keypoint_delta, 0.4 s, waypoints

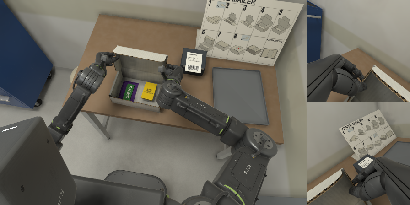R 60 653 457, -45 53 72, 88 13 46, 5, tips 15 28 105, 18 47 107, 4 45 105, -11 39 101, -23 42 91. L -153 653 504, 66 53 53, 68 -13 -72, 4, tips 15 -32 105, 18 -51 107, 2 -48 107, -10 -43 102, -23 -43 92. Base. Camera 1652, 1 91 42, 100 -1 0

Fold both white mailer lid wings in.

R496503503501500500492499496t499517494i498487495m500495498r500500500l500500500 L504504502501500498508499493t495489496i499510497m502512494r500500500l500500500 B500500500
